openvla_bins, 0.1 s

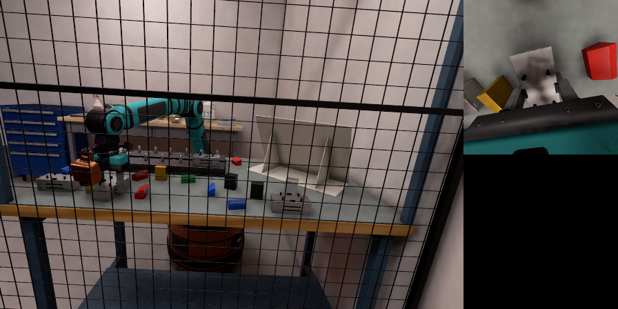R -408 115 760, -6 97 26, 99 9 -12, 56. Base. Camera 346, 6 -97 -25

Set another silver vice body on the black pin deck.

128 118 126 128 134 129 106 128 128 128
